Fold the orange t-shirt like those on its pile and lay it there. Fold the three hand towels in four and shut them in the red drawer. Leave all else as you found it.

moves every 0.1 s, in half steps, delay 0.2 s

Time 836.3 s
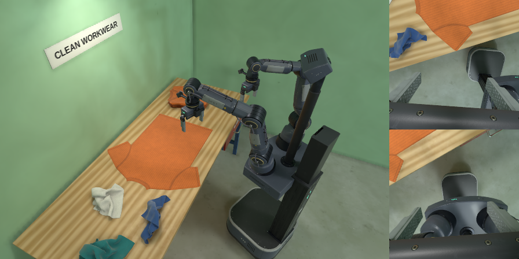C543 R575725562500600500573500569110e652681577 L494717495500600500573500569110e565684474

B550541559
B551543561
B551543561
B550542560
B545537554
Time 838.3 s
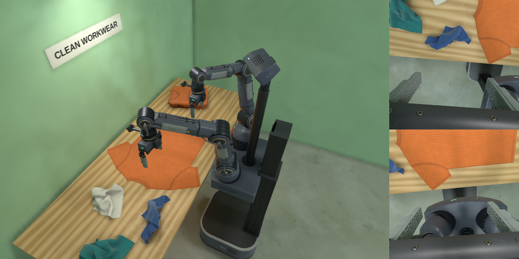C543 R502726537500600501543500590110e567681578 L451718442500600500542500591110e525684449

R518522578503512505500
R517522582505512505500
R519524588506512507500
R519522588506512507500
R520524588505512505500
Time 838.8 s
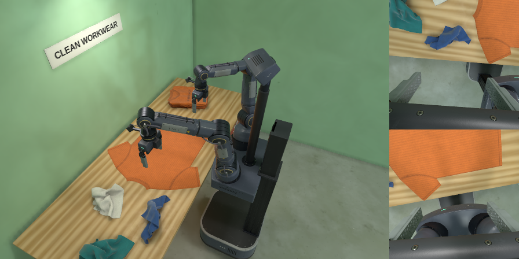C543 R505732556496600504551498586110e577681585 L451718443500600500542500591110e525684449

R520524586505512505500
R518524586506514507500
R518524586506514507500
R519526588505512505500
R519524588505512505500
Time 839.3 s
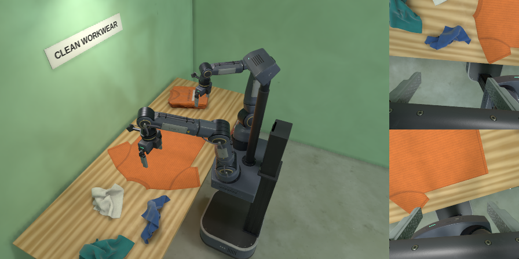C543 R509738578491599509561498579110e589682591 L451718443500600500542500591110e525684449

R518524586506512507500
R518524586506512507500
R519524588506512507500
R518524586505514505500
R518524586505514505500
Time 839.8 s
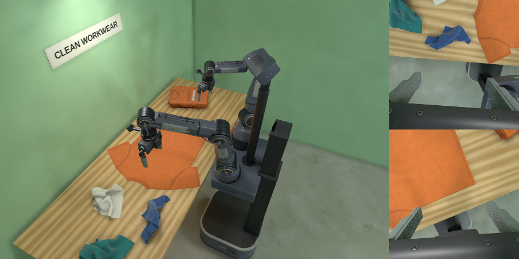C543 R513745601488598515569498572110e598684593 L451718443500600500542500591110e525684449

R519524588505512505500
R518524586506512507500
R518524586506512507500
R518524586506514507500
R518524586506514507500
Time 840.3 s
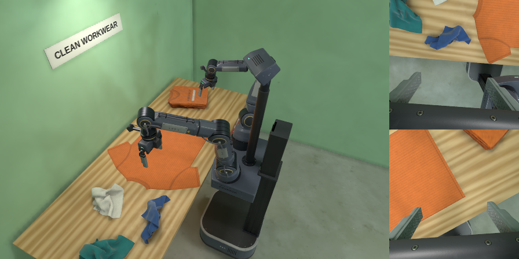C543 R517752623485597520577498564110e601684592 L451718443500600500542500591110e525684449

R518524584505512505500
R518522586505512505500
R515520575505512505500
R514518562505510505500
R510512547505506503500
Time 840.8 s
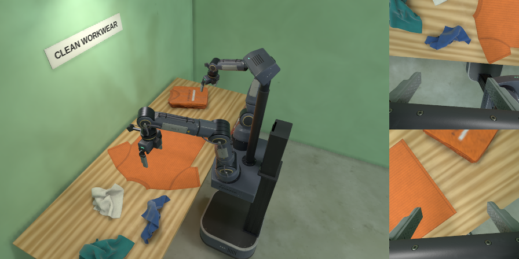C543 R521758645483595526584499555110e598684592 L451718443500600500542500591110e525684449

R508508533503504503500
R506504517
R503500505500502502500
R502498500
hold
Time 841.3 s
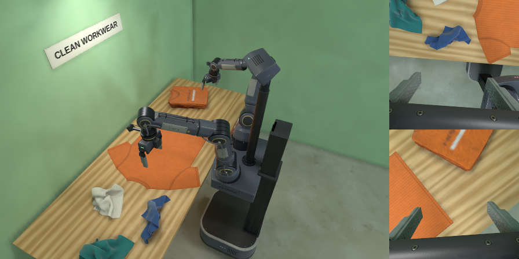C543 R523761654482594529586500551110e594683593 L451718443500600500542500591110e525684449

hold
hold
R504498499
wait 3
R503502495 L506508509500506500500
R501506489498502499494 L511520518500512500494
R500508485495504497500 L518530529500520500500
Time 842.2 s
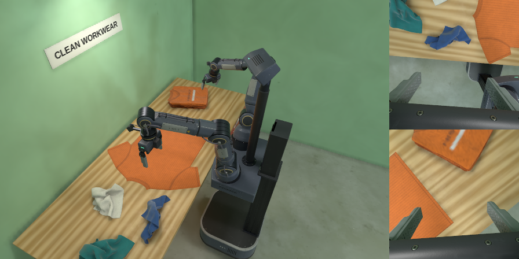C543 R523761654482594529586501551110e594683593 L451718443500600500542500591110e525684449

R497512482495504497489 L521538534500524500489
R497516480495504497500 L525544541500528500500
R497520480495504497489 L527548543500530502485
R497522480493504498500 L529550540500530502500
R498522478493504498495 L526552539500530500495
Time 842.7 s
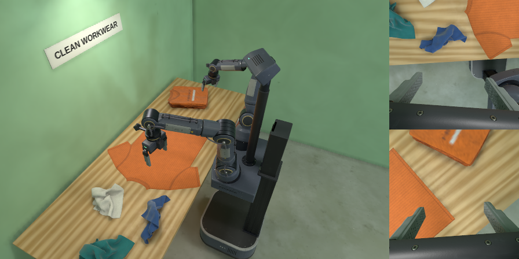C543 R522764651485595527588500548099e593683593 L455726450501600500557500582099e531683448

R498526478493504498500 L527556541502532500500
R498528478495504497496 L526558539502532500496
R499530480495504497500 L528556536500530500500
R498532478493504498495 L528558536500530500495
R501534479493504498500 L528558536500530500500
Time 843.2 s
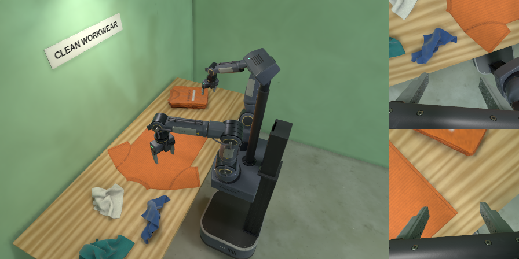C543 R521770645488597522589500545086e589683594 L461741461500600500578500563086e539683447

R501534481494504500496 L528562536500530500496
R501536481495504497500 L530562536500530500500
R501538481495504497495 L529564534502530500495
R501538479493504498500 L529564532502530500500
R501538479493506498496 L531566531500532500496
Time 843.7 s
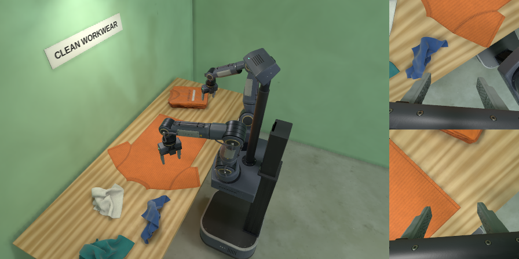C543 R520779640491598517591501542077e585683595 L468756470500600499592500540077e541683446

R499540480493504498500 L531566533500532502500
R499542480495504497495 L531566531500530502495
R501542481493504498500 L531568531500530500500
R501542481493504498496e466504503 L529566532500530500496
R503544481493504498500 L527568532502530500500
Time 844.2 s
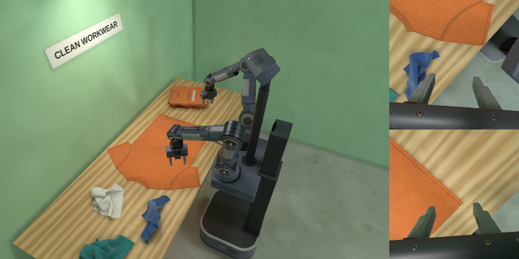C543 R520790635495599512593500538063e577684597 L475774479500600500599500513063e539684446

R502544483496504499500 L526568530502530500500
R502546483496506499500 L530572529500530500500
R502548483496504499495 L530572529500528502495
R502552483496504499500 L530572527500528502500
R503558481496504499497 L532574527500528500497
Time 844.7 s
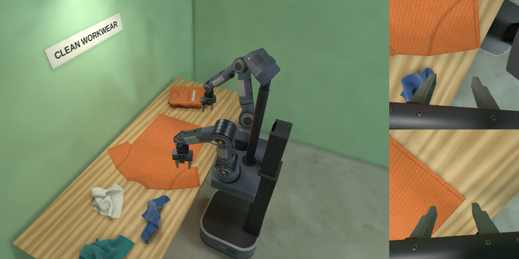C543 R520802631497600507594500534059e568686599 L482792487500600499599500486059e529684449

R503560481496504499500 L533576525500528500500
R506562482496504499497 L535580522502528500497
R506564482496504499500 L534582520502528500500
R506566482496504499500 L535582522500526500500
R504560484496504499500 L530574521500524502500
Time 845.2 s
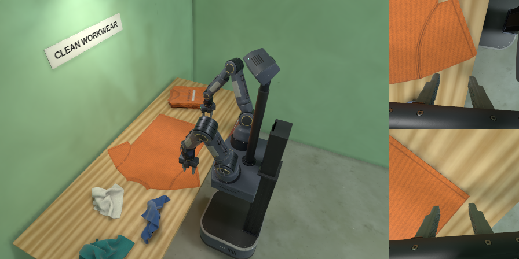C543 R520817627498600503595500530048e557691603 L490812494500600500593500462048e509687457

R503552489498504499497 L527562518500522502497
R504540491498504500500 L523548511500516500507e465530596
R504526493 L516534506500510500500e472528559
R505512495 L509518502500506500500e480518526
R501504498500500500500 Le492506510
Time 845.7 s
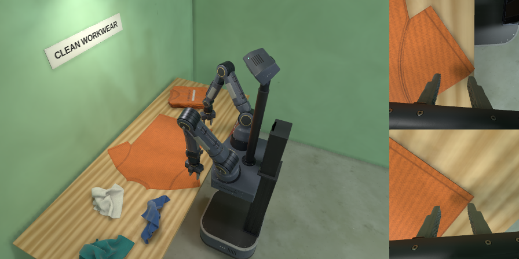C543 R521832623500600500596500527045e546700608 L497830499500600500583500444045e491695483

hold
hold
hold
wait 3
L503500497
hold
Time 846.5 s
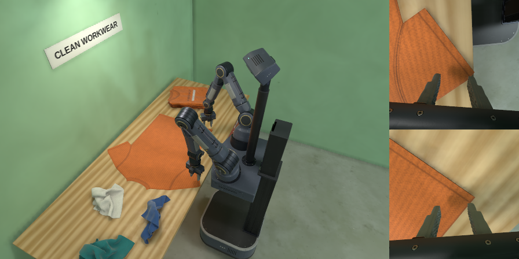C543 R521834623500600500596500527045e545701609 L498833499500600499581500442045e489697486

hold
hold
R502506500 L501506498
R502512500 L501514498
R502522500 L500524498
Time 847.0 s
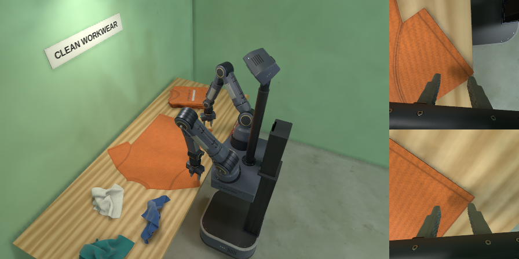C543 R521834623500600500596500527045e545701609 L498833499500600500581500442045e489698486

R502528500 L500528500
R504532499 L500532500
R502530500 L500532500
R501530498 L500532500
R501530498 L500530498
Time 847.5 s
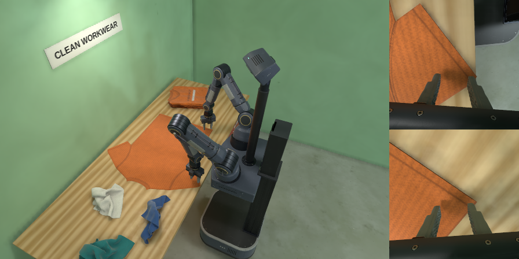C543 R522840623500600500596500527045e541705611 L498840499500600499581499442045e480706484

R502522500 L500524498
R502514500 L502516500
R502508500 L502506500
hold
hold
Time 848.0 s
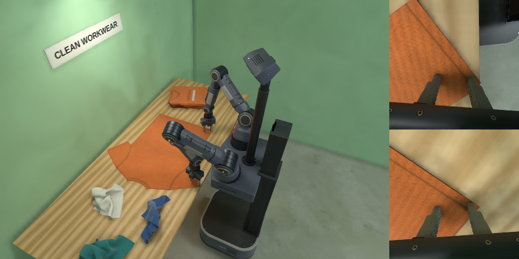C543 R522845623500600500596500527045e537710614 L498845499500600500581500442045e472715482

hold
hold
R502508500500500500495 L502504500500500500495
hold
hold
hold
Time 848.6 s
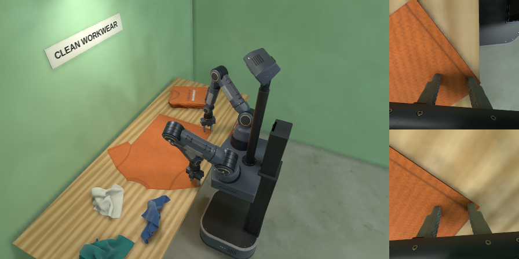C543 R522845623500600500596500527045e537710613 L498845499500600500581500442045e472715481

hold
hold
R502506500498500500495 L500504500500500500495
R500506498
R500506498500500500495 L499504502500500500495
R497506497 L497504503
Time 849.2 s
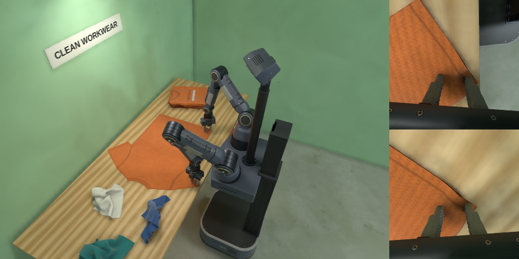C543 R522845623500600500596500527036e537710613 L498845499500600500581500442036e472715481

R497506497500500500495 L497504503500500500496
R497506497 L495504503
R497506497498500500496 L497504503500500502495
R495506497 L495504503e500504508
R495506497500500500495 L497504503500500500495e501502512
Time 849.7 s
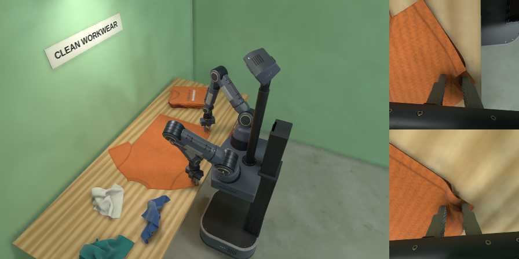C543 R521845623500600500596500526026e536710613 L497845499500600500581500442027e472714482

R495506497 L495504503
R495506497500500500495 L495504503500500500496
R495506497 L495504503
R495506497499500502497 L495504503500500500496
R495506495 L495504503
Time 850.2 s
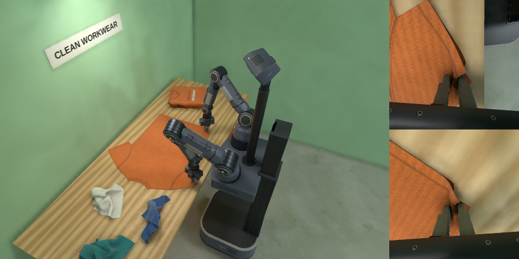C543 R520845622500600500596500526013e535711612 L496845500500600500581500442014e473714484

R495506497500500500497 L495504503500500502497
R495506497 L494504501
R495506497500498500495 L494506501
R495506497 L495506503
R495506497 L493504504
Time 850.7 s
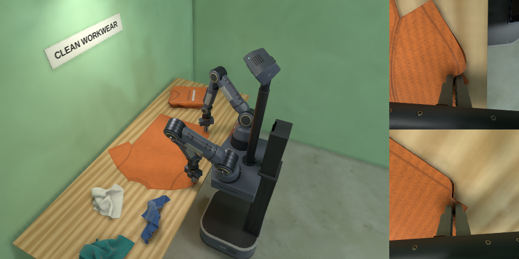C543 R518845622500600500597500526005e535711612 L495845501500600500581500442004e473713485

R495506497
L495504503
R497506497
hold
hold
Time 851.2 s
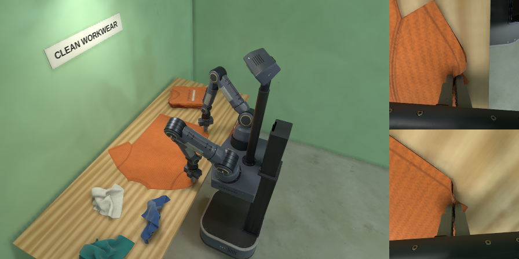C543 R517845622500600500596500527003e534711611 L494845502500600500581500442004e474713486

hold
hold
R500500498500506500500 L498490500500498500500
R500494498500510498500 L496476499498498499500
R500488498499512496500 L498466500497498497495
R500484500501514496500 L491460506500496498500e557448531
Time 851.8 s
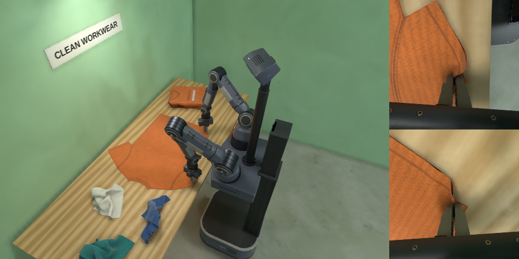C543 R517845622501600500597499525003e534711611 L494844502500600500582500442004e475712487

R500482500501514496500 L489458507500494500500e528464466
R496478499502518493500 L485452506498494499500e511474413
R494476501502522491500 L485446504497494495500e510478400
R493476504502524491500 L476444510498494492500e515482415
R491478504500524492500 L467446517498494492500e515488436
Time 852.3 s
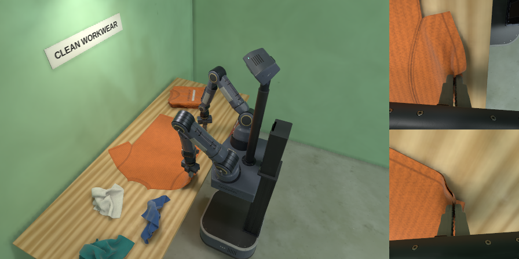C543 R516841622505600500599495511003e533708607 L491833503502600498584497446003e485700484

R487480505500524492500 L462450520496494493500e511494456
R485482508499522490500 L460454521497494495500
R485482508499522490500 L454458522497494495500
R484484508498522492500 L450462523497494495500
R484486508499522494500 L448470524497494495500
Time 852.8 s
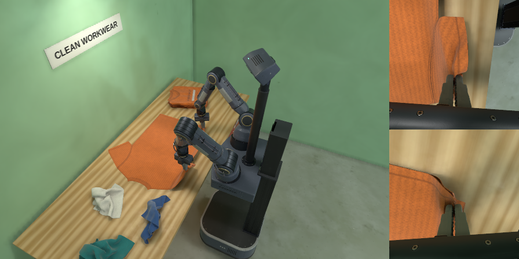C543 R513836624513599498599486491003e531707602 L481820508508600495586491450003e489697468

R484488508498522492500 L446474524499494496500
R484490508498520492500 L446478524499494496500
R482492509498520492500 L442482525497494497500
R480492509499522494500 L443486527497494497500
R482494509498520492500 L441488528497494497500
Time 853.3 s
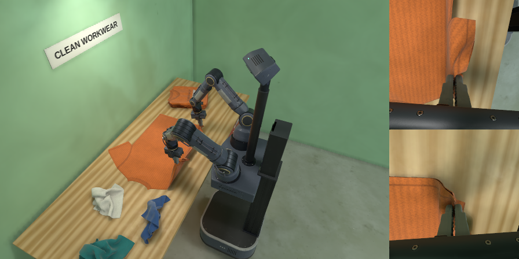C543 R508832626519598494594480473003e528709600 L467812514513599494588486455003e486699468

R482494509498520492500 L441490528499494496500
R482496509498520492500 L441494528499494496500
R481498507497522495500 L441500528497494497500
R482500509497522495500 L441504528497494497500
R480502509497520495500 L441510528499494496500
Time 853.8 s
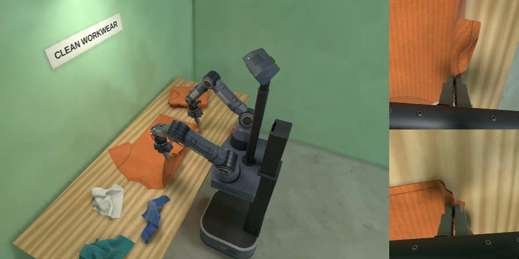C543 R503831628524596488586473457003e524713600 L452810521517598493590482460003e479705473

R480502509497520495500 L440514526499494496500
R482504509496522493500 L440518526497494495500
R484504508494522493500 L446520524497494497500
R485506508495520495500 L454522522499494496500
R489506505497516497500 L463520516
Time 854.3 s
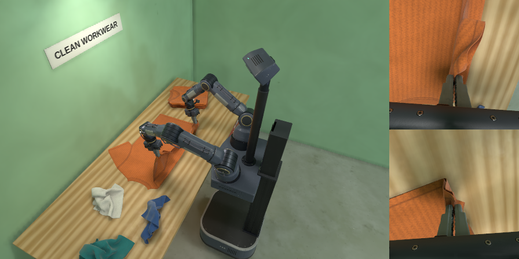C543 R497832631527594480575466443003e521719603 L436814528522597491591476465003e470717481

R491504504497512497500 L472518511500496498500
R494502501498510499500 L480512509
L489508505
R500500500 L498502500500500500500
hold
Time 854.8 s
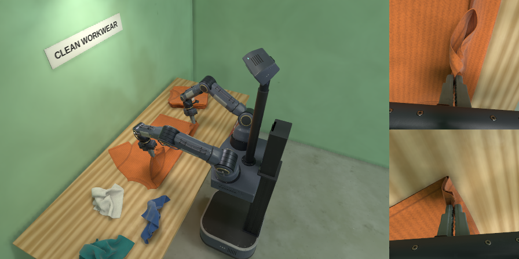C543 R494833632526593473566463435003e519725606 L427818532524597492591474468003e465727488

hold
L502498500
hold
hold
hold
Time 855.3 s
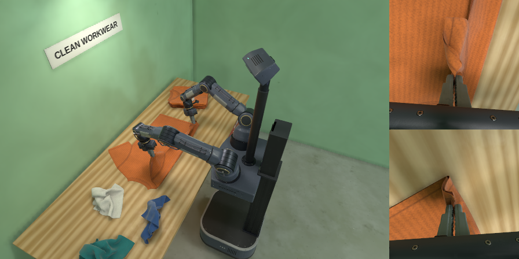C543 R494834632526593473566463435003e519725606 L427818532524597492591474468003e465728488

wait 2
R504498499
R506498499 L504498499 B501500500
R508498498 L507498496 B503500500
R507498496 L509498496 B504500500
R509498496 L509500496 B505500500
R513498495 L513498495 B506500500
R515500494 L515498494 B507500500
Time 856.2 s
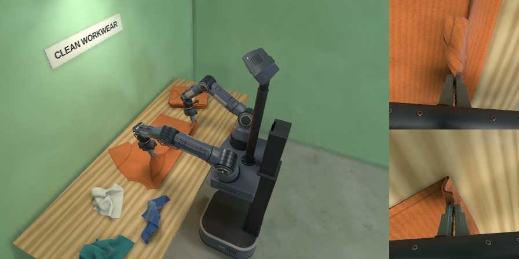C543 R494833632526593473566463435003e519724606 L427818532524597492591475468003e465727488

R515500494 L515498492 B507501500
R518498491 L516498492 B508501500
R520496491 L520498491 B510500501
R520498491 L523498492 B511500501
R523500492500500498500 L523500492 B511500500
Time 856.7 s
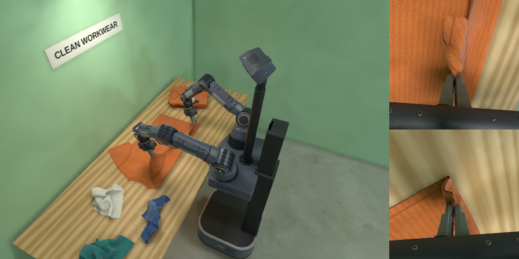C543 R495833632526593473566463435003e516722607 L427818532524597492591474468003e462725488

R524500490 L524498490 B512500500
R526498489 L526498487 B513500500
R526498489 L526498489 B514501500
R530498488 L528498489 B514501500
R530498486 L530498486 B515500501
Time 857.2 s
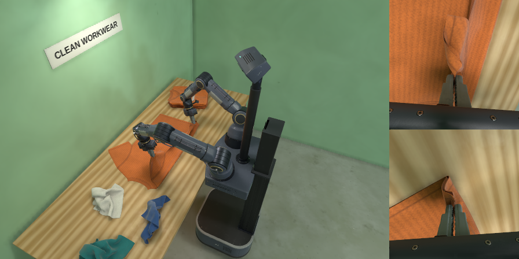C543 R494833632527593473566462435003e512719609 L427818532524597492591475468003e459721487

R530498486 L530500486 B515500501
R532498488 L530498488 B517500500
R532498488 L532498488 B517501500
R532500488 L531498486 B517501500
R533500485 L533498485 B517501500
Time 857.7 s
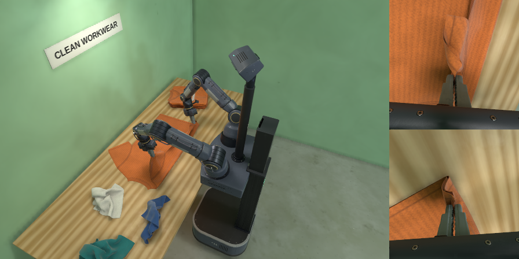C543 R495833632527593473566462436003e508715611 L427819532524597492591475468003e454717487

R535498485 L533498485 B518500500
R533498485 L534498487 B518500501
R535498485 L535498485 B518500501
R535498485 L535498485 B518501500
R537498484 L535498485 B518501500
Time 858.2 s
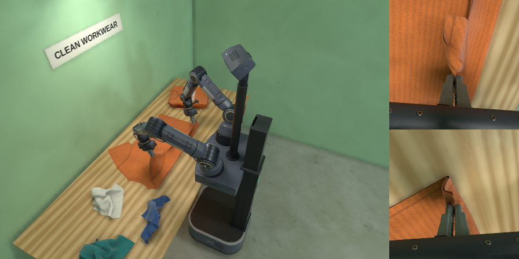C543 R494834632527593473567462436003e502712615 L427818532524597492591475468003e449712488

R536500487502502500500 L535500485 B519501500
R534498487 L535500485 B519500501
R533498485 L535498485 B519500500
R533498485 L534498487 B517500500
R535498485 L533498485 B517501500
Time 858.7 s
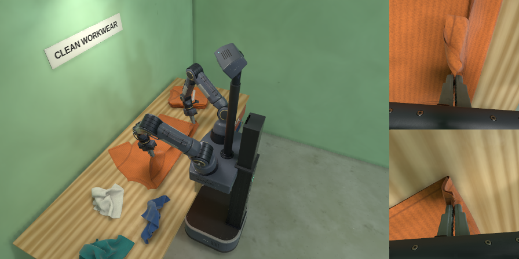C543 R494833632527593474566463435003e497708618 L427818532524597492591475469003e443708488

R533498485 L533498485 B517501501
R533500485 L531498486 B517500501
R530500488 L530500488 B516500500
R532498490 L530498488 B516500500
R532498488 L530498486 B516501500
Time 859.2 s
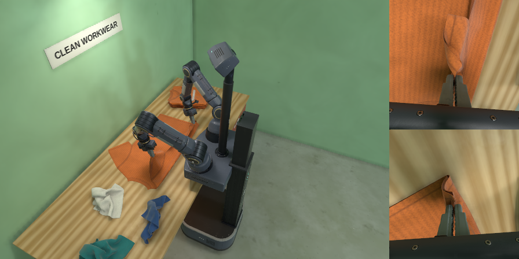C543 R494833632527593474566463435003e491706621 L427818532524597492592475469003e438705489

R528500487 L528500487 B515501501
R526500489 L528500489 B514501500
R526498489 L524498490 B513500500
R524498490 L525498492 B512500500
R524498490 L524498490 B512500501
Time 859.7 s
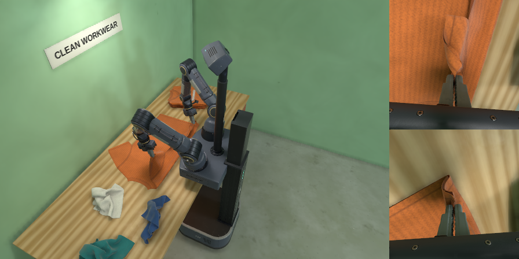C543 R494834632527593474566463435003e486704625 L427819532524597492592474469003e434702491

R520500491 L522498490 B511500500
R518500491 L516498492 B510500500
R519498493 L517500494 B509500500
R517498494 L517500494 B508500500
R513498495 L515498494 B507500500
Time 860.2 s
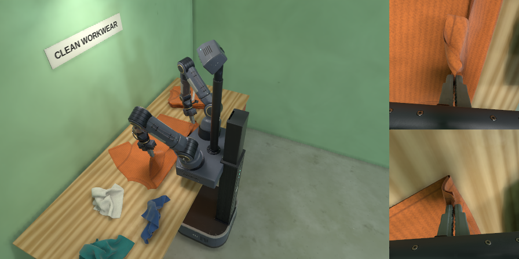C543 R494834632527593474566463435003e483703628 L427818532524597492592474469003e431700492

R513498495 L513498495 B506500500
R511498495 L509498496 B505500500
R507500496 L507500496 B503501500
R506500499 L507498496 B503501500
R506500499
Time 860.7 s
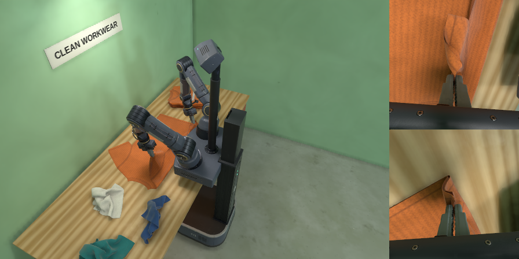C543 R494833632527593474566463435003e481702630 L427818532524597492592474469003e429699493

hold
hold
R501498498
L502500500
hold
